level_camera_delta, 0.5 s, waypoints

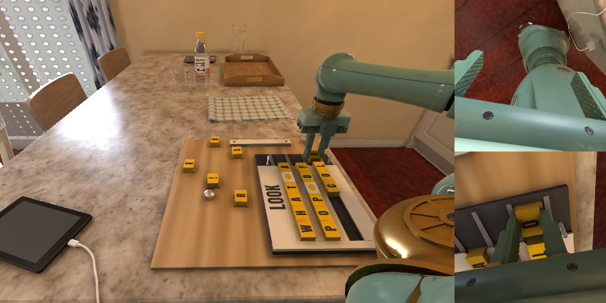R 237 358 488, -1 100 -1, 100 1 1, 26. L -295 90 -60, 0 100 0, 71 0 71, 110. Base. Head -45 36. Camera 405, 0 59 81, 100 0 0

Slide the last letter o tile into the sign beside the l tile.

R501503454501500500474 L500500500 B500500500
